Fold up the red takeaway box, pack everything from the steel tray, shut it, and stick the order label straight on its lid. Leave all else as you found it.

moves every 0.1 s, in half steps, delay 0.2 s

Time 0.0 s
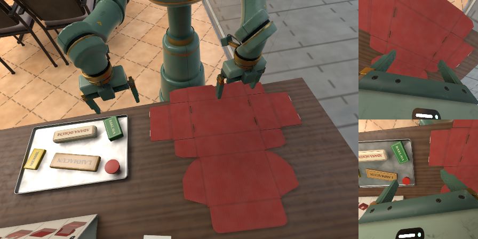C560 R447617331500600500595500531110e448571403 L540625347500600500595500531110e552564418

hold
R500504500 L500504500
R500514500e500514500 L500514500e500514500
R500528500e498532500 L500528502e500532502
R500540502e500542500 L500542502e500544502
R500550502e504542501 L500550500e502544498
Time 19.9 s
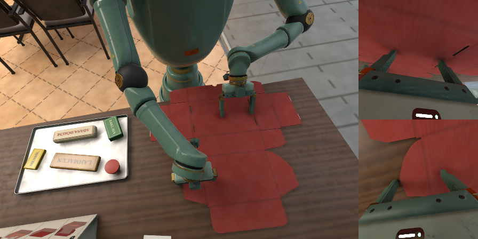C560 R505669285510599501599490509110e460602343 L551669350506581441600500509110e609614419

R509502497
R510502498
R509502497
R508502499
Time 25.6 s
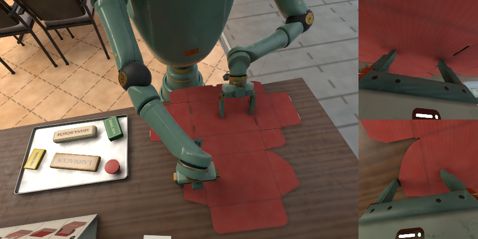C560 R506669285507600500599493509110e463601343 L551669350506580441600500510110e609614420

hold
hold
R503502496
hold
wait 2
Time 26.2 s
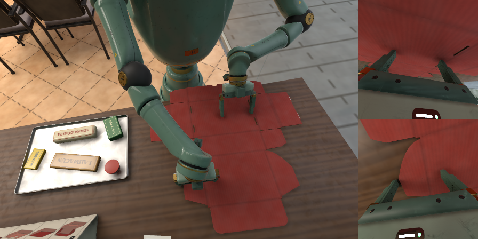C560 R506669284507600500599493509110e463601343 L551669350506580441600500510110e609614420

R500506498
R500508498
R504506499
hold
R508504499
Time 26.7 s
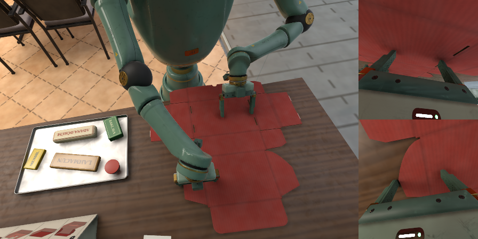C560 R506670284507600500599493509110e464600343 L551669350506580441600500510110e609614420

R510504499
R512504500
R512504500
R512504500
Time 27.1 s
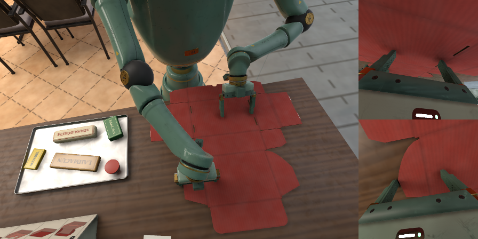C560 R507670284506600500599494509110e465600343 L551669350506580441600500510110e609614420

R512504500
R514504498
R516504498
R518504499
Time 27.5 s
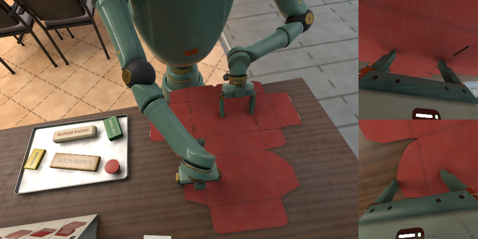C560 R508670285505600500599495509110e467598343 L551669350506580441600500510110e609614420

R520504499
hold
hold
R516502502
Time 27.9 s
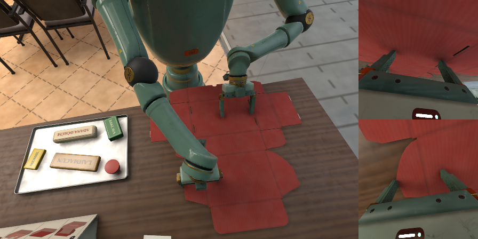C560 R508670284504600500600496509110e469596343 L551669350506580441600500510110e609614420

hold
hold
hold
hold
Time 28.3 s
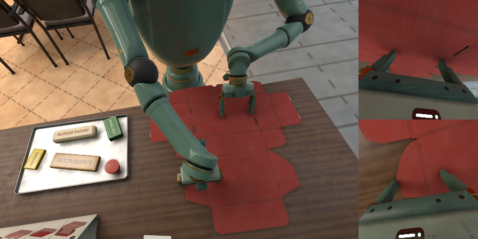C560 R508670284504600500599496510110e469597343 L551669350506580441599500510110e609614420

R516494502501500490500
R516486502502500484500
R514482504503502482500
R514480504502502484500
R516478504502502484500
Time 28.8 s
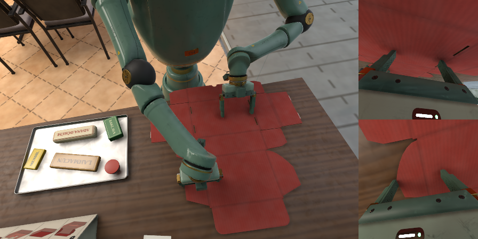C560 R509668284510600500599490510110e463601343 L551669350506580441599500510110e609614420

R516478504505500482500
R516480504505500482500
R514480502503502482500
R516478502503502482500
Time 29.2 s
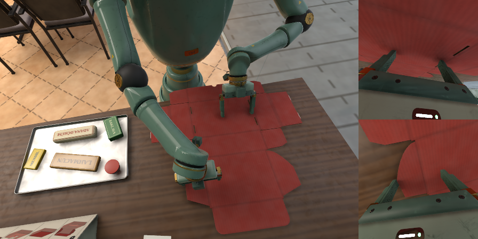C560 R509664284519598502598481510110e459603343 L551669350506580441599500510110e609614420

R516478502503502482500
R518480503503500482500
R518482503503500482500
R516480502503500482500
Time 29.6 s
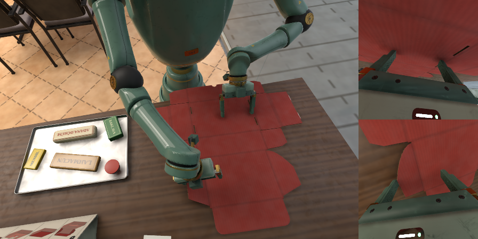C560 R510659284529596502595471509110e455605343 L551669350506580441599500510110e609614420

R516480500503500480500
R516480500503500480500
R516480500503502482500
hold
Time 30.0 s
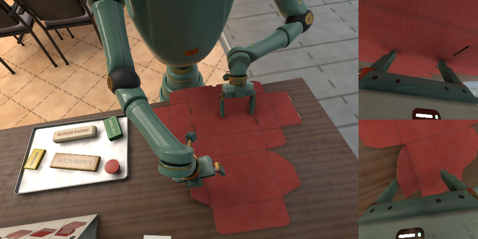C560 R513654285540592504591460509110e452606344 L551669350506580441599500511110e609614420

R506498499501500496500
hold
R502500498
R502500498500500498500
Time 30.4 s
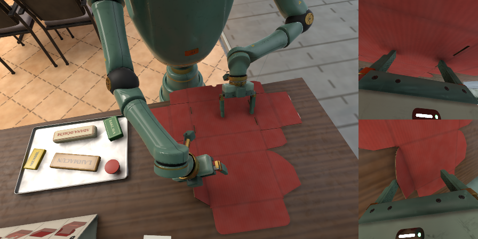C560 R514652285545589504589455509110e452607344 L551669350506580441599500511110e609614420

hold
hold
R501502496500500498500
R499502496501500496494
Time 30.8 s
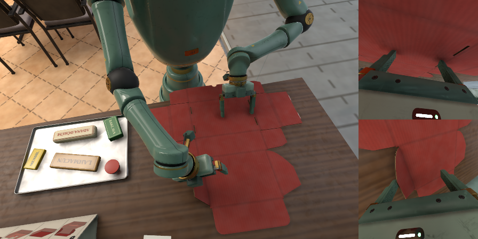C560 R514652285546589504588454509110e451607344 L551669350506580441599500511110e609614420

R494502497501500492500
R492502497501498490494
R491504495501498490500
R491504495502500488495
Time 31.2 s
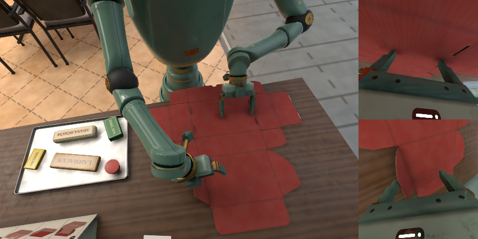C560 R513652285549587505587451509098e450608344 L551669350506580441599500511110e609614420

R488506496502500488500
R489508494502498488494
R491508495500498488500
R491506495500498488493
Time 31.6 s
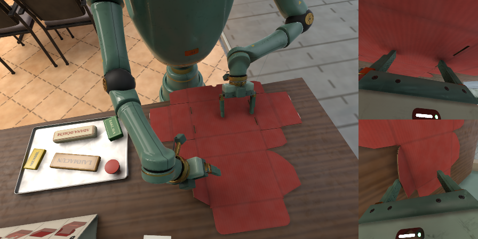C560 R511653284556583506582444509088e447609345 L551669350506580441599500511110e609614420

R491508495502500488500
R491508495501500490493
R491508495501500490500
R491510495501500490494
